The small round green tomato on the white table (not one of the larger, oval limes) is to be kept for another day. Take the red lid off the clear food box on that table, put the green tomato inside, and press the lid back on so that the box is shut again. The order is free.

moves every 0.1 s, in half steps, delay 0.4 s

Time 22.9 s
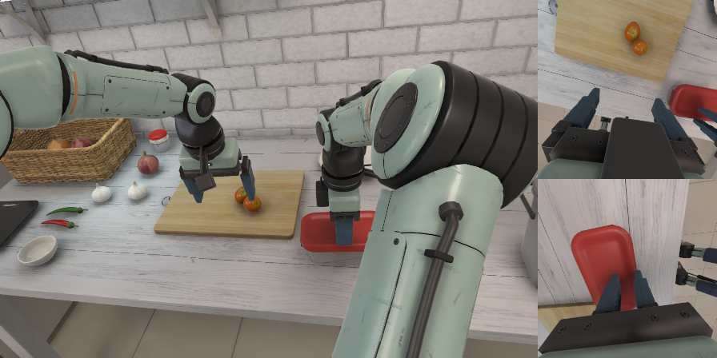C535 R516623376500600500490500401026e524532308 L461604390502598521599500490094e425519318

R500522500
hold
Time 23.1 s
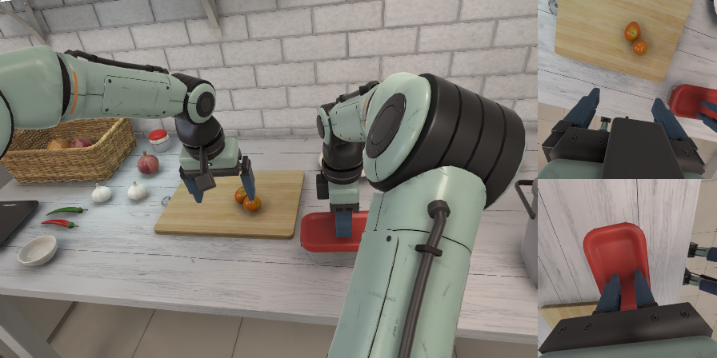C535 R517625381500600500490500401026e524537313 L461604390502598521599500490094e425519318

hold
hold
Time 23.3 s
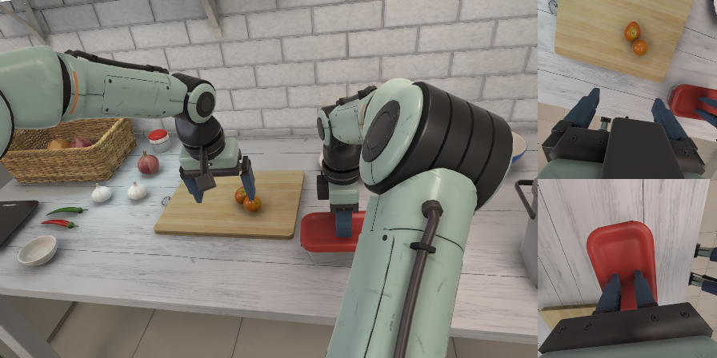C535 R517626382500600500490500401026e524537313 L461604390502598521599500490094e425519318

R499498496500500500504
R498478487
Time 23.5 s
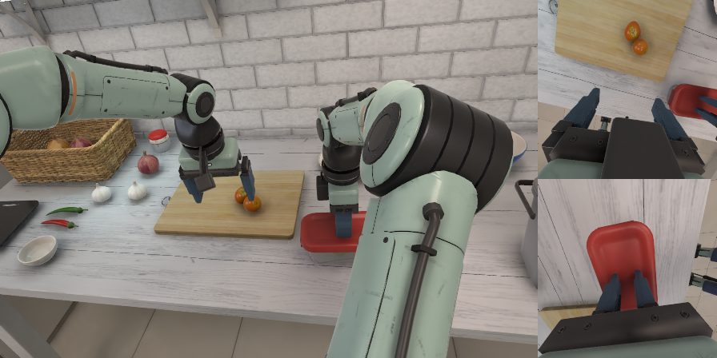C535 R517626382500600500490500401026e524538313 L461604390502598521599500490094e425519318

R496472458
R492476436
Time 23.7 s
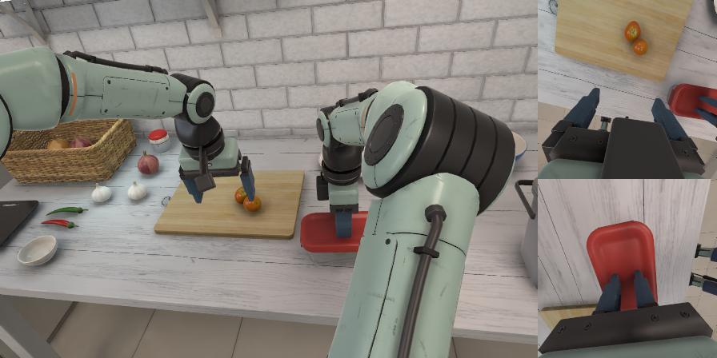C535 R517626382500600500490500401026e524538313 L461604390502598521599500490094e425519318

R493498435
R495520454
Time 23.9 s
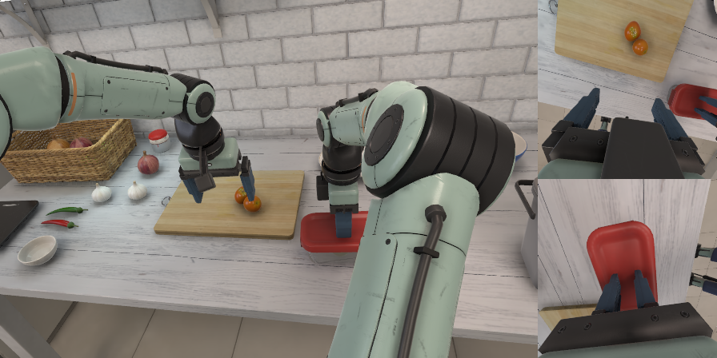C535 R517626382500600500490500401030e524538313 L461604390502598521599500490094e424519318

R498524477
hold
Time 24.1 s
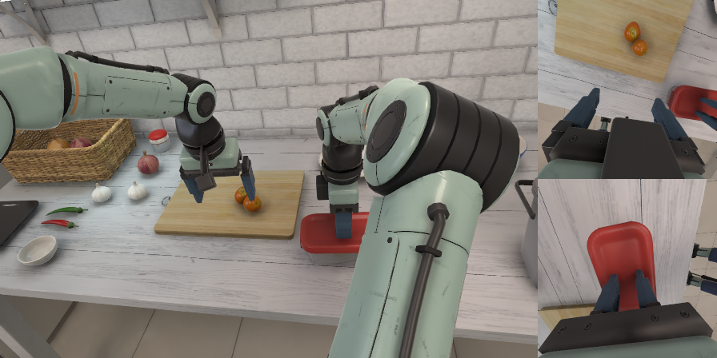C535 R516624380500600500490500401030e524536311 L461604390502598521599500490094e424519318

R499506496
R500502497498500501470
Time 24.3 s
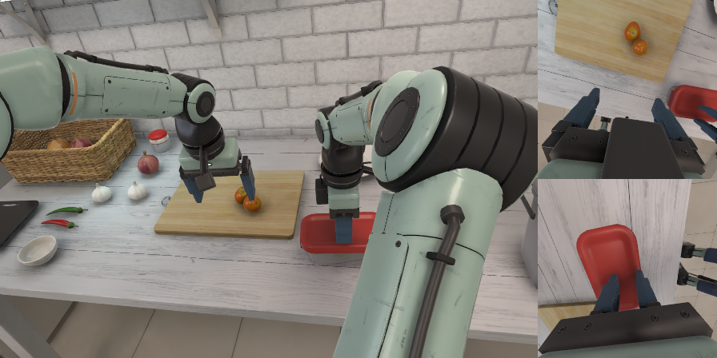C535 R516623374500600501490501401030e525532307 L461604390502598521599500490094e424519318

hold
hold
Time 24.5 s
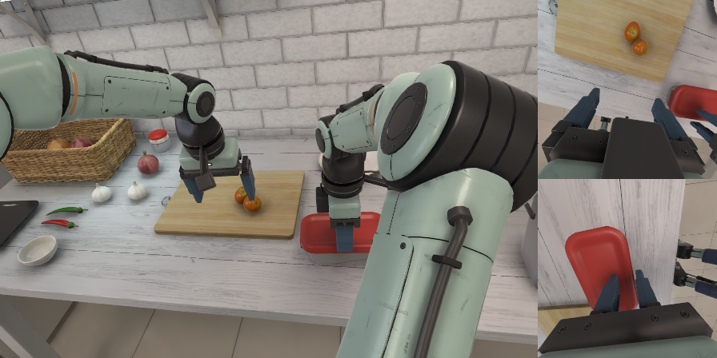C535 R515625372500600501490501401030e526531306 L461604390502598521599500490094e424519318

hold
R500500500
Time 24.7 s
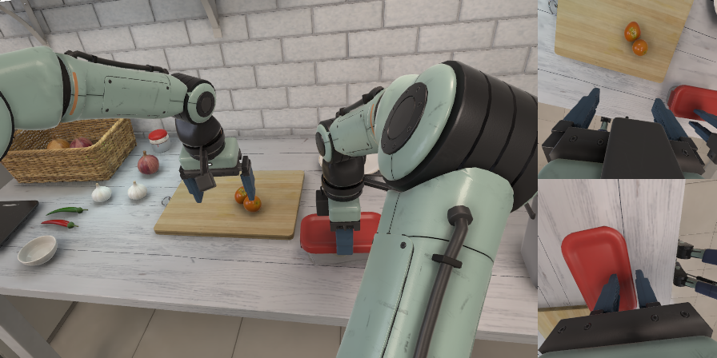C535 R515626371500600501490501401030e526531306 L461604390502598521599500490094e424519318

R500492500
R500482500
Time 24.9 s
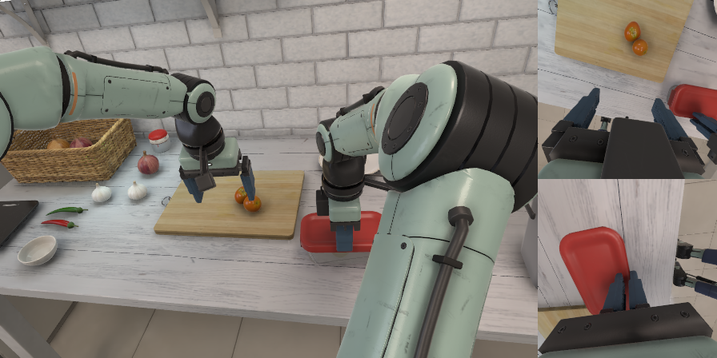C535 R515626371500600500490500401011e526531306 L461604390502598521599500490094e424519318

R500472500
R498468501
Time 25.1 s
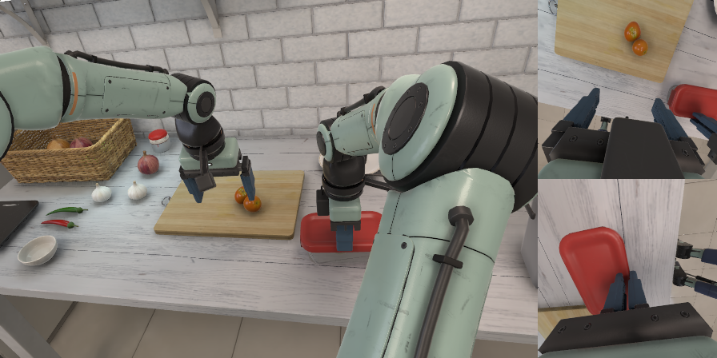C535 R515626371500600500490500401011e526531306 L461604390502598521599500490094e424519318

R498474501
hold
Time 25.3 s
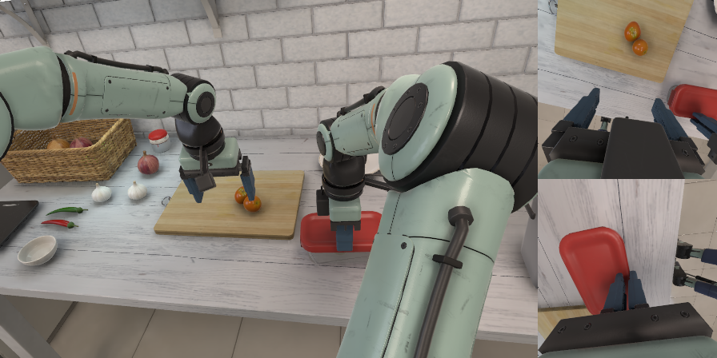C535 R515626371500600500490500401011e526531306 L461604390502598521599500490094e424519318

hold
R500498500
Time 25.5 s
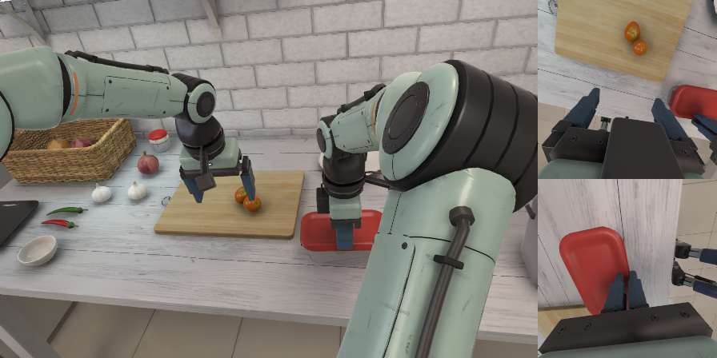C535 R515624371500600500490500401011e526531306 L461604390502598521599500490094e424519318

hold
hold
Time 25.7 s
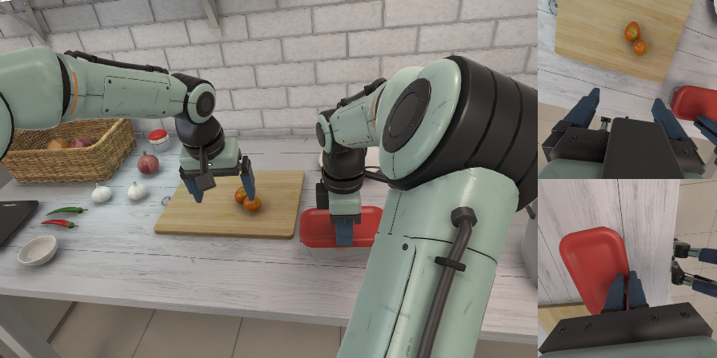C535 R515621371500600500490500401011e525529305 L461604390502598521599500490094e424519318

R507500540502506499500
R513500578502510499500
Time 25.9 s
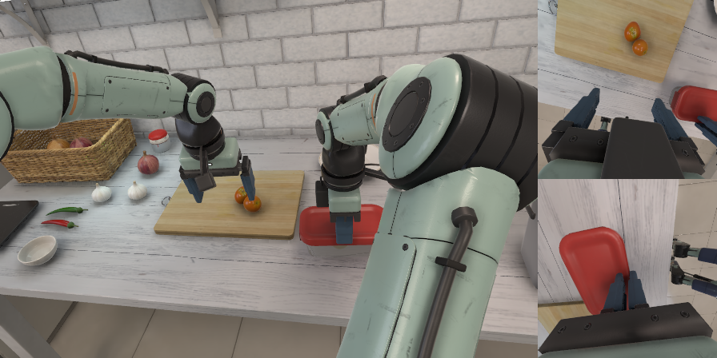C535 R515621371500600500490500401011e525529305 L461604390502598521599500490094e424519318

R516504608500514500500
R516510611500514500500
R511522582
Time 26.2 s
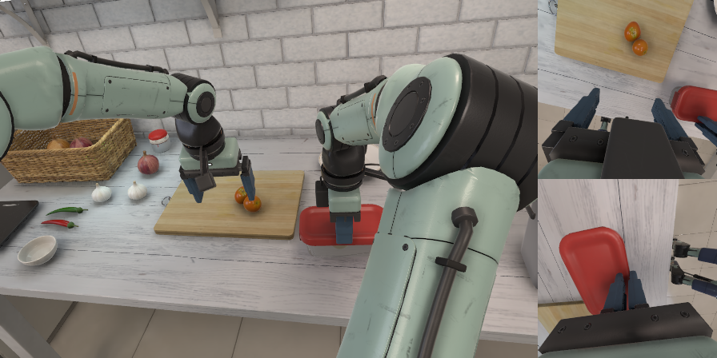C535 R515621372500600500489500401011e525530305 L461604390502598521599500490094e424519318

R507530550502506499500
R504528522
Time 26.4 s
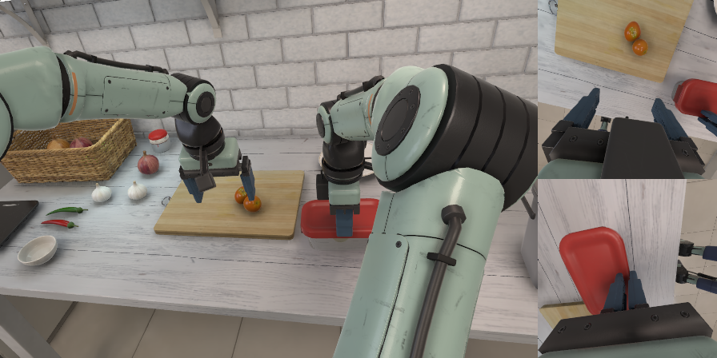C535 R516621378500600500487500401011e525532308 L461604390502598521599500490094e424519318

hold
hold
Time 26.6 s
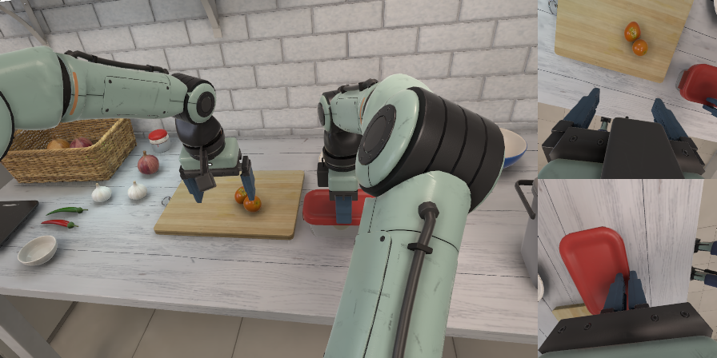C535 R518622388499600499482499402011e522542317 L461604390502598521599500490094e424519318

hold
hold
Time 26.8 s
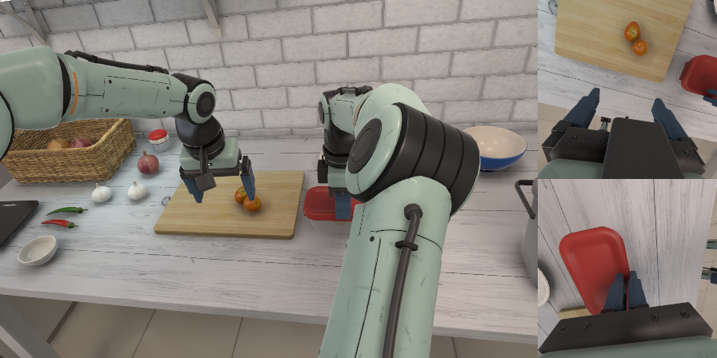C535 R518625391500600499481499402011e521545319 L461604390502598521599500490094e424519318

R500500500500500500523
hold
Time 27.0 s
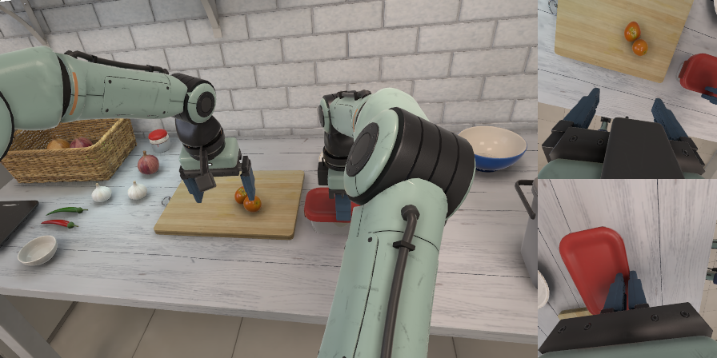C535 R518626391500600500481500402011e521545319 L461604390502598521599500490094e424519318

hold
hold
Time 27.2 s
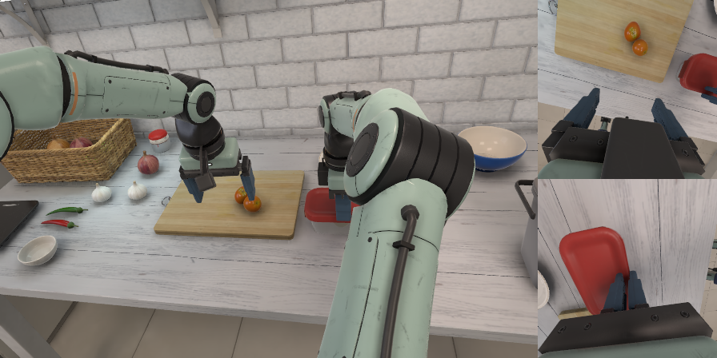C535 R518626391500600500481500402011e521546319 L461604390502598521599500490094e424519318

R499496498
R499472496
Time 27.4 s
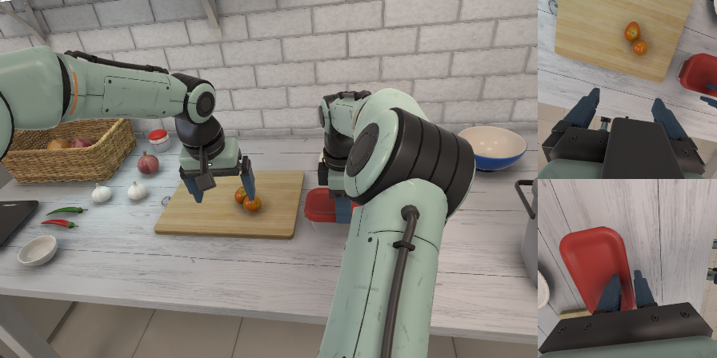C535 R518626391500600500481500402034e521545319 L461604390502598521599500490094e424519318

R498442487500500500540
R494416472500500500540
R489400453500500500540
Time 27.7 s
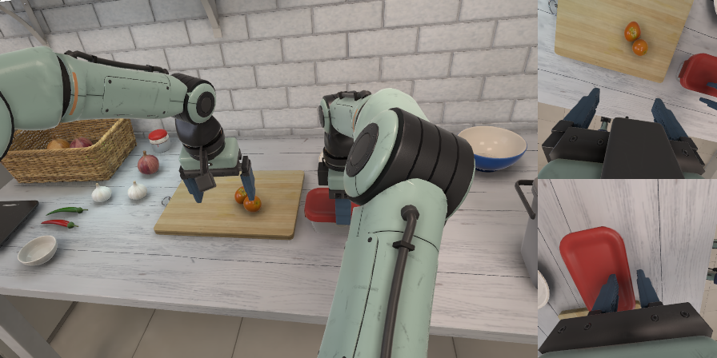C535 R518626391500600500481500402034e521546319 L461604390502598521599500490094e424519318

R486394435500500500521
R485394426
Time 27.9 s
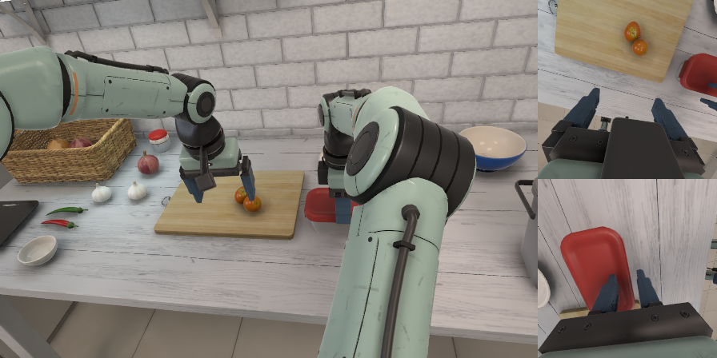C535 R518624391500600500481500402034e521545319 L461604390502598521599500490094e424519318

R486404428
R487420437
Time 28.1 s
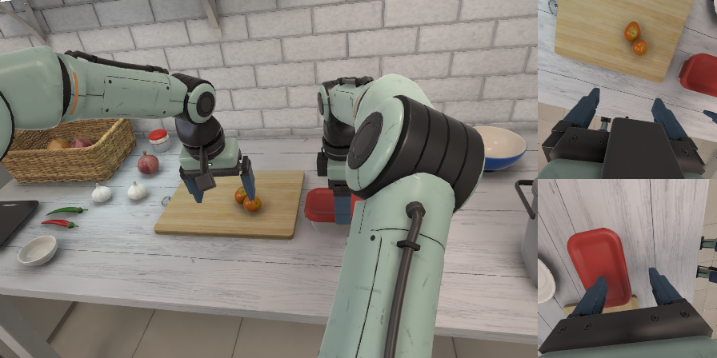C535 R518617389500600500481500402082e521541317 L461604390502598521599500490094e424519318

R491446459
R496472478
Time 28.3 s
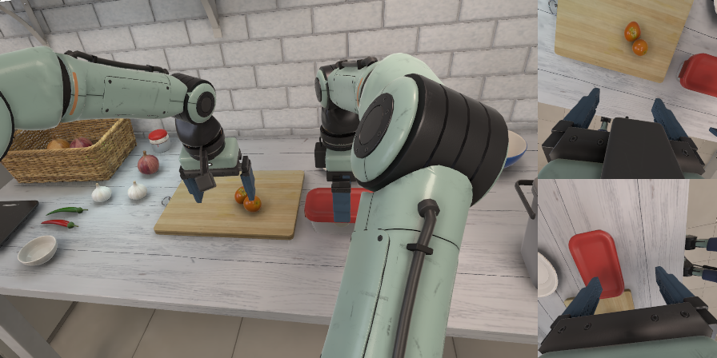C535 R517609383500600500481500402094e522535312 L461604390502598521599500490094e424519318

hold
R500498497
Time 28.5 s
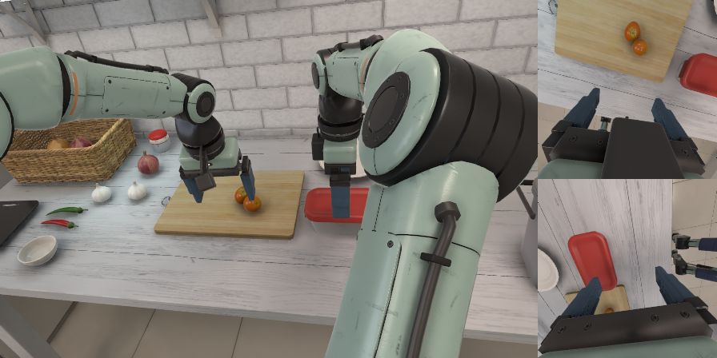C535 R516601378500600501481501402094e522528306 L461604390502598521599500490094e424519318

hold
hold
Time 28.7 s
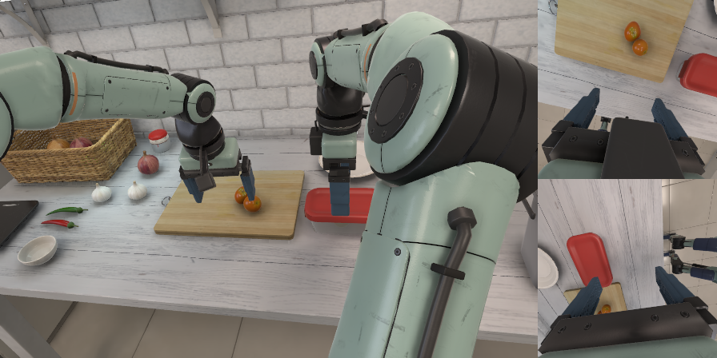C535 R515597374500600500481501402094e522524301 L461604390502598521599500490094e424519318

hold
R500500500
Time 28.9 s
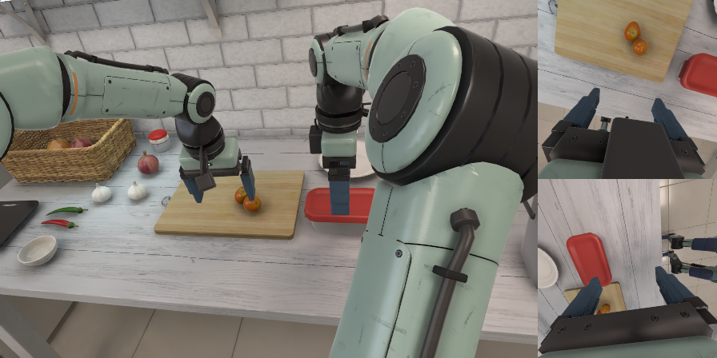C535 R515596374500600500481500402094e522524300 L461604390502598521599500490094e424519318

hold
hold
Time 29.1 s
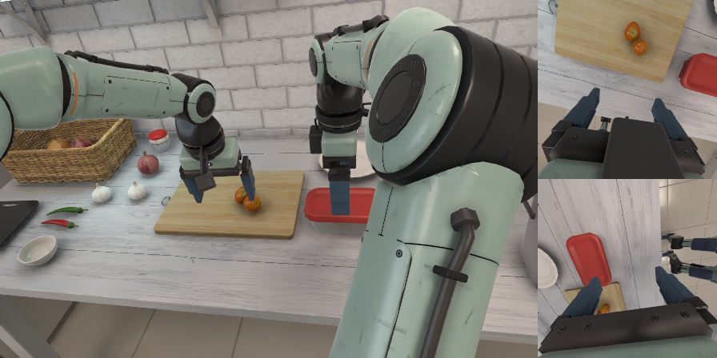C535 R515596374500600500481500402094e522524300 L461604390502598521599500490094e424519318

hold
hold
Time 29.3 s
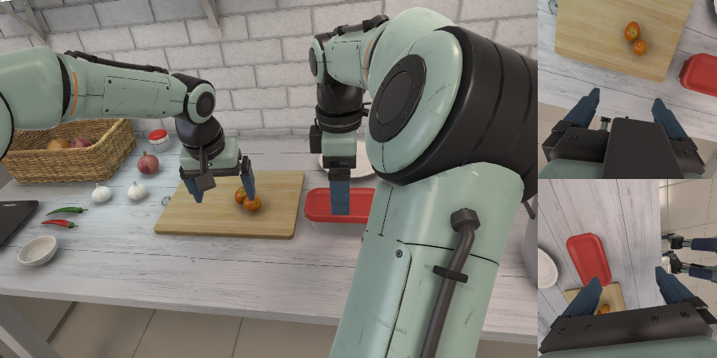C535 R515596374500600500481500402094e522524300 L461604390502598521599500490094e424519318

hold
hold
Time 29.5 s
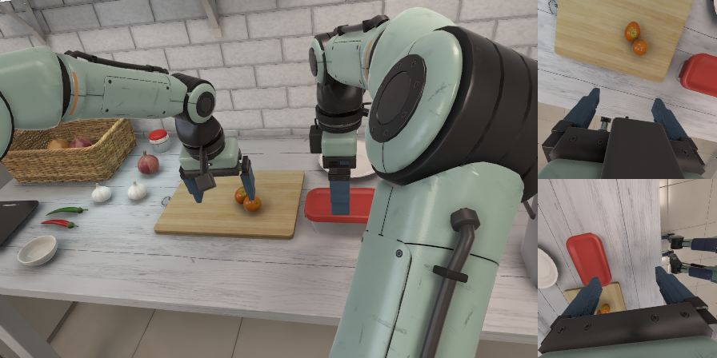C535 R515596374500600500481500402094e522524300 L461604390502598521599500490094e424519318

done
